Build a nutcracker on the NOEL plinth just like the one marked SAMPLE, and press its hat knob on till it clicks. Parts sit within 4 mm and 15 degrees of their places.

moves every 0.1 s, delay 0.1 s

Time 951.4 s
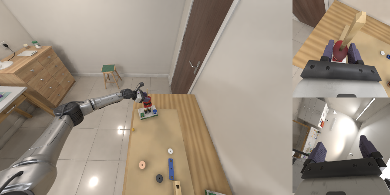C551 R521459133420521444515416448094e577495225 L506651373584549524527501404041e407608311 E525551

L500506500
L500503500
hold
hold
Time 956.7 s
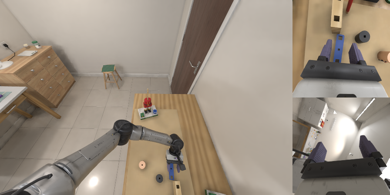C551 R521459133420521444515416448094e577495225 L544689259495570429400501508049e470627297 E525551

hold
L500500500500500500497
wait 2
L500505500500500500496
L500511500
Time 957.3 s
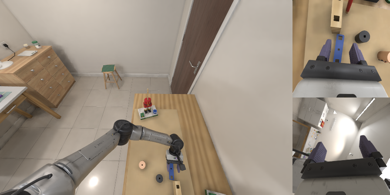C551 R521459133420521444515416448094e577495225 L544689259495570429400501508051e470627297 E525551

L501517499
L501520499
L501519500
L500516500
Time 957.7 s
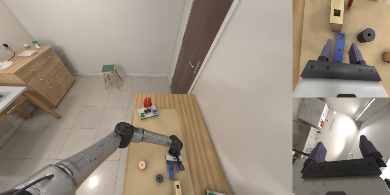C551 R521459133420521444515416448094e577495225 L544696259494570429400501508048e472630293 E525551

L500511501
L500506501
L500502500500500501500
hold
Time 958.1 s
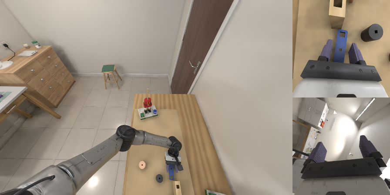C551 R521459133420521444515416448094e577495225 L544701259495570429400501508048e473632291 E525551

hold
L500500500500500500476
hold
hold
hold
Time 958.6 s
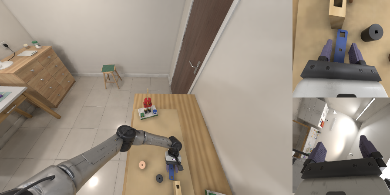C551 R521459133420521444515416448094e577495225 L544701259494570429400500508048e474632290 E525551

hold
hold
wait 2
L500499500
L499494501
